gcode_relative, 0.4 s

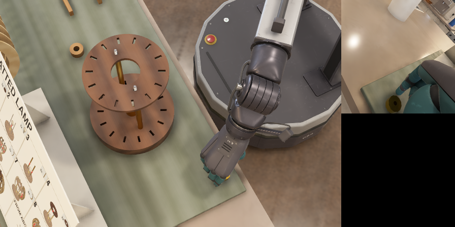R 560 507 947, 0 0 -100, 90 44 0, 22, tips 15 19 122, 15 76 123, 6 36 87, -8 31 78, -18 32 71. Base. Camera 835 809 2163, -17 -37 -91, -90 44 -1

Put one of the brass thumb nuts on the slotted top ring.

G91 G1 X-0.6 Y0.6 Z0.0 A0.0 B0.0 C0.0 S15.2
M100 (thumb) -0.2 5.8 0.0
M100 (index) 0.5 -4.3 -0.3
